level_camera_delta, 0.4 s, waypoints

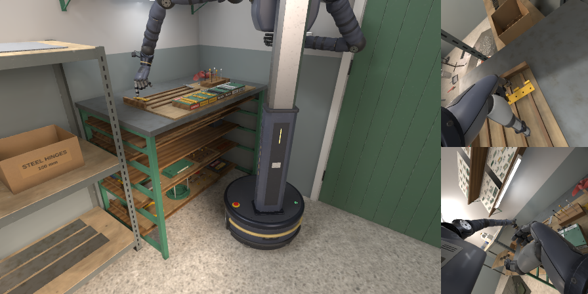R 292 93 1555, -61 -9 -79, -79 1 61, 45, tips 15 17 124, 21 77 125, 4 77 125, -12 78 122, -27 80 109. L -440 382 1441, 12 97 23, 45 -26 85, 72, tips 15 12 123, 15 -106 124, 6 -44 74, -10 -40 66, -21 -39 60. Base. Camera 1314, 1 46 89, 100 -1 0

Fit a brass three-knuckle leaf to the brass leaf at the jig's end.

R499500501500500500501t500499500i500501500m500500500r500500500l500500500 L496501501487498504488t500489502i500511502m500500500r500500500l500500500 B500500500
